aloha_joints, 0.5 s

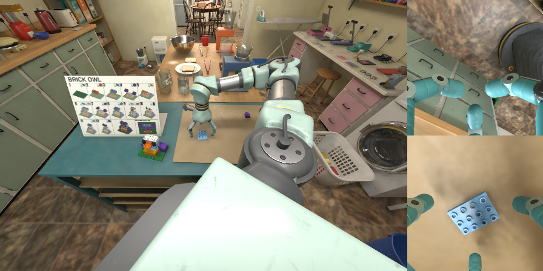R joints 88 83 -103 118 -125 91 -61, 354 -441 910, 0 0 -100, -34 -94 0, 102, tips 0 -62 147, 50 28 147, -50 29 147. L joints 124 79 -108 117 -122 126 -84, 361 425 1093, -1 0 -100, 21 -98 0, 27, tips 0 22 133, 18 -11 133, -18 -10 133. Torso joints 403. Base. Head -54 50. Camera 69 -62 1433, 38 -52 -77, -81 -59 0
[2.162, 1.380, -1.890, 2.043, -2.123, 2.191, -1.464, 0.19, 0.000, 0.022, 0.133, 0.018, -0.011, 0.133, -0.018, -0.010, 0.133, 1.530, 1.443, -1.804, 2.053, -2.174, 1.583, -1.069, 0.72, 0.000, -0.062, 0.147, 0.050, 0.028, 0.147, -0.050, 0.029, 0.147, 0.403, 0.000, 0.000, 0.000, -0.941, 0.873]

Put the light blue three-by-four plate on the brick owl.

[2.162, 1.380, -1.890, 2.043, -2.123, 2.191, -1.464, 0.19, 0.000, 0.022, 0.133, 0.018, -0.010, 0.133, -0.018, -0.011, 0.132, 1.486, 1.430, -1.817, 2.040, -2.180, 1.519, -1.036, 0.52, 0.000, -0.046, 0.147, 0.038, 0.022, 0.147, -0.038, 0.022, 0.147, 0.403, 0.000, 0.000, 0.000, -0.941, 0.873]
